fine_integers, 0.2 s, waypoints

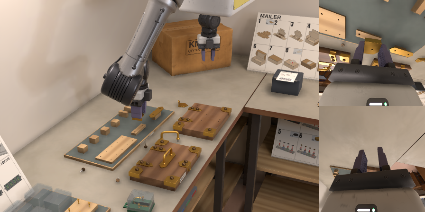R 197 -400 948, 0 0 -100, -86 -50 0, 30. L 258 123 886, 1 0 -100, 17 -98 0, 37. Base. Camera -539 1464 1648, 42 -80 -43, -89 -46 -1
19684,-39974,94760,-27228,15635,35,2980,25789,12342,88607,-31260,-2720,-216,3729,0,0,0

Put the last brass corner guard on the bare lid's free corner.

19694,-39988,94741,-27229,15612,31,2980,23573,7258,88707,-31298,2341,-32,2744,-4,1,-5
